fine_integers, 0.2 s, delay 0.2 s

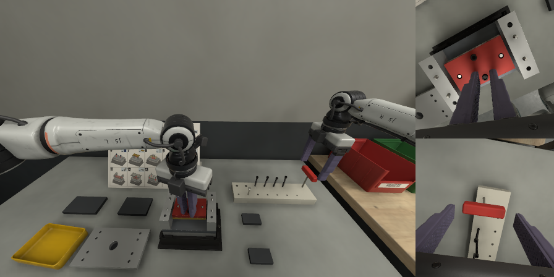R 566 -417 151, 0 0 -100, -100 2 0, 97. L 402 53 137, 0 0 -100, -36 -93 0, 17. Base. Camera 160 -1 527, 86 -1 -51, -1 -100 0
56553,-41686,15098,-21980,22414,65,9737,40223,5345,13735,30874,-5756,54,1696,0,0,0

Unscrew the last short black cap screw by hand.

56521,-41693,15124,-21980,22414,64,9737,40218,5305,13739,28031,-14145,39,1696,4,2,0
